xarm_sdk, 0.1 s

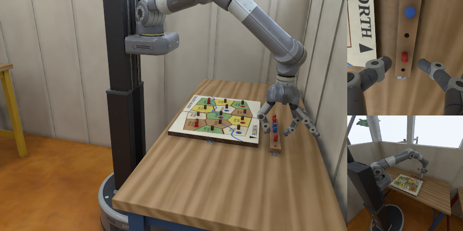R 682 -348 68, 0 0 -100, 100 5 0, 43, tips 0 -35 176, 30 124 157, 0 32 178, -30 124 157. Base. Camera 586 -1352 517, -27 88 -39, 96 29 1
arm.set_servo_cartesian([682.0, -347.6, 68.2, -180.0, -0.1, 92.8])
arm.set_gripper_position(240)
arm.move_thumb(0.0, -34.7, 175.9)
arm.move_index(30.3, 123.9, 157.5)
arm.move_middle(0.0, 31.6, 177.9)
arm.move_ring(-30.3, 124.2, 157.3)
base.move(0.0, 0.0, 0.0)

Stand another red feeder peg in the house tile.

arm.set_servo_cartesian([682.1, -347.7, 59.7, -180.1, 0.0, 92.8])
arm.set_gripper_position(225)
arm.move_thumb(0.0, -32.2, 175.7)
arm.move_index(30.3, 124.2, 157.8)
arm.move_middle(0.0, 28.9, 177.5)
arm.move_ring(-30.3, 124.7, 157.7)
